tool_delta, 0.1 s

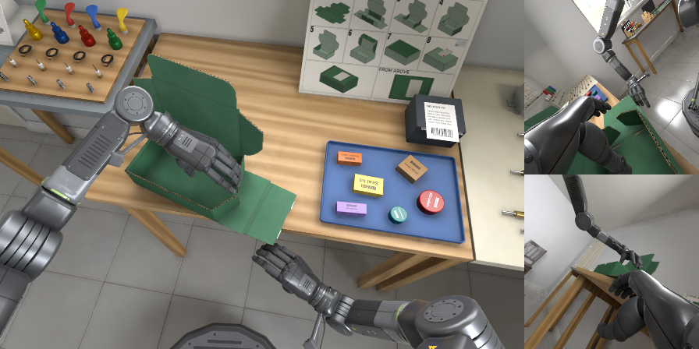R -6 810 166, -72 46 52, -37 -89 27, 60, tips 14 9 125, 21 84 125, 4 85 125, -12 85 121, -28 87 110. L -124 638 318, 24 97 -9, -87 25 43, 96, tips 15 12 123, 21 -106 124, 4 -106 126, -12 -107 122, -27 -102 104. Base. Camera 1528, -1 89 46, 100 1 0

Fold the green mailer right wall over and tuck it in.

R500500500500500500501t500499500i500500501m500500500r500500500l500500500 L497472525509504505500t500500500i500500500m500500499r500500500l499498499 B500500500
